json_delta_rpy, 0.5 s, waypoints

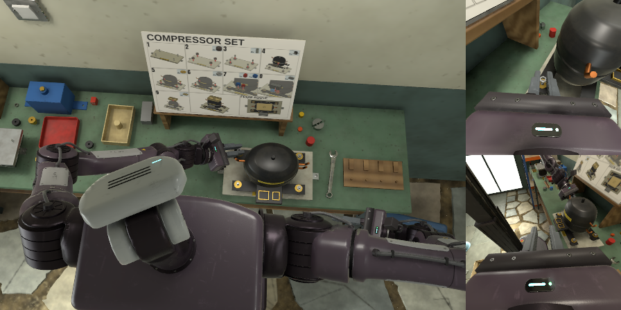R 175 -368 250, 19 90 -40, 98 -21 0, 24. L 437 -101 75, 32 -79 -53, -93 -37 0, 12. Base. Camera -10 -103 1339, 32 2 -95, 5 -100 0

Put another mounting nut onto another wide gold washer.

{"right": {"position": {"x": 0.0, "y": -0.1, "z": 0.0}}, "left": {"position": {"x": 1.1, "y": 0.3, "z": -5.3}, "grip": 0.09}, "base": {"forward": 0.0, "left": -0.2, "turn_left": 0.0}}
